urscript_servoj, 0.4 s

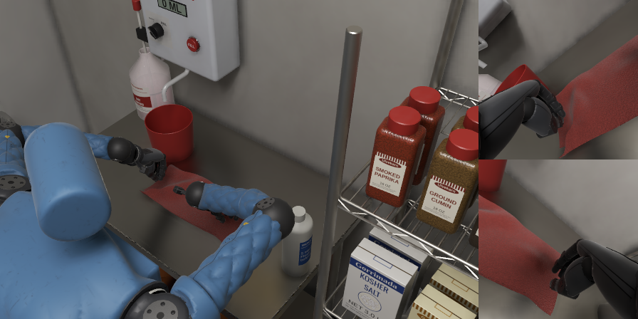R joints 94 4 -116 93 -131 69 -75, 507 41 973, 2 -1 -100, 100 1 2, 11, tips 16 32 123, 25 60 125, 6 59 124, -14 59 121. L joints 72 67 -89 116 38 -59 69, 496 323 975, 1 0 -100, -100 -7 -1, 0, tips 14 -40 121, 24 -50 123, 6 -53 124, -13 -54 121. Torso joints 453. Camera -200 -662 2116, 55 49 -68, 64 -77 -4
servoj([1.6438, 0.0630, -2.0194, 1.6172, -2.2787, 1.2071, -1.3104]) # right
rq_move(226) # right
set_thumb([0.016, 0.032, 0.123]) # right
set_index([0.025, 0.060, 0.125]) # right
set_middle([0.006, 0.059, 0.124]) # right
set_ring([-0.014, 0.059, 0.121]) # right
servoj([1.2492, 1.1672, -1.5605, 2.0206, 0.6660, -1.0215, 1.2058]) # left
rq_move(255) # left
set_thumb([0.014, -0.040, 0.121]) # left
set_index([0.024, -0.050, 0.123]) # left
set_middle([0.006, -0.053, 0.124]) # left
set_ring([-0.013, -0.054, 0.121]) # left
set_torso([0.453])

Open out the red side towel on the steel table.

servoj([1.6138, 0.0423, -2.0284, 1.5602, -2.2824, 1.1796, -1.3269]) # right
rq_move(101) # right
set_thumb([0.017, 0.008, 0.123]) # right
set_index([0.027, 0.085, 0.125]) # right
set_middle([0.006, 0.084, 0.125]) # right
set_ring([-0.016, 0.084, 0.121]) # right
servoj([1.2399, 1.1030, -1.5664, 2.0392, 0.5989, -1.2462, 1.4992]) # left
rq_move(106) # left
set_thumb([0.016, -0.010, 0.123]) # left
set_index([0.027, -0.084, 0.126]) # left
set_middle([0.006, -0.084, 0.125]) # left
set_ring([-0.016, -0.082, 0.121]) # left
